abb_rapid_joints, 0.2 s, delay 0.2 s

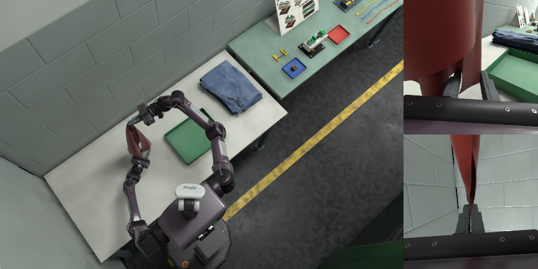R joints 68 35 -32 80 -71 17 -124, 624 -57 570, 26 92 -30, -96 27 0, 2. L joints 23 7 -31 56 -32 14 5, 609 -71 146, 54 -82 -17, -84 -55 0, 32. Torso joints 882. Base. Camera -140 115 2206, 27 -24 -93, -64 -77 1
T_ROB_R: MoveAbsJ [68.4,34.6,-32.4,79.9,-71.3,16.9,-124.0], vmax, fine, tool0;
T_ROB_R: g_MoveTo 1.8;
T_ROB_L: MoveAbsJ [22.8,6.9,-30.9,56.1,-32.1,13.5,5.5], vmax, fine, tool0;
T_ROB_L: g_MoveTo 31.9;
Set_torso [881.9];
Set_base [0.0,0.0,0.0];

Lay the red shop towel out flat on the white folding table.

T_ROB_R: MoveAbsJ [68.5,34.6,-32.5,79.8,-71.3,17.0,-124.1], vmax, fine, tool0;
T_ROB_R: g_MoveTo 0.5;
T_ROB_L: MoveAbsJ [22.1,6.9,-30.8,56.9,-32.0,13.2,5.5], vmax, fine, tool0;
T_ROB_L: g_MoveTo 24.7;
Set_base [0.0,0.1,0.0];
